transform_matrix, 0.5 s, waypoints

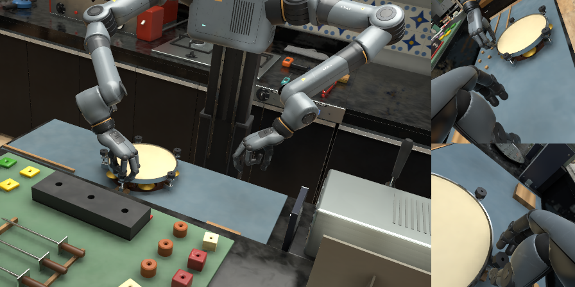R 590 -123 79, 0 -1 -100, 17 99 -1, 31, tips 17 24 123, 26 71 125, 6 71 124, -13 40 67. L 455 223 141, 0 0 -100, -45 89 1, 55, tips 16 -11 123, 27 -83 125, 6 -83 125, -13 -40 66. Base. Camera 1590 373 815, -85 -20 -48, -30 94 14
right matrix: -0.986 0.168 -0.002 0.590 0.168 0.986 -0.014 -0.123 0.000 -0.014 -1.000 0.079; gripper: 0.031; thumb: 0.017 0.024 0.123; index: 0.026 0.071 0.125; middle: 0.006 0.071 0.124; ring: -0.013 0.040 0.067
left matrix: -0.894 -0.448 -0.004 0.455 -0.448 0.894 0.004 0.223 0.002 0.005 -1.000 0.141; gripper: 0.055; thumb: 0.016 -0.011 0.123; index: 0.027 -0.083 0.125; middle: 0.006 -0.083 0.125; ring: -0.013 -0.040 0.066
base: 0.000 0.000 0.000

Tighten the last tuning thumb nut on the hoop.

right matrix: -0.832 -0.554 -0.009 0.593 -0.554 0.832 -0.004 -0.123 0.009 0.002 -1.000 0.082; gripper: 0.016; thumb: 0.017 0.030 0.124; index: 0.025 0.065 0.125; middle: 0.006 0.064 0.125
left matrix: -0.894 -0.448 -0.004 0.455 -0.448 0.894 0.003 0.223 0.002 0.005 -1.000 0.141; gripper: 0.056; thumb: 0.017 -0.011 0.123; ring: -0.013 -0.041 0.066
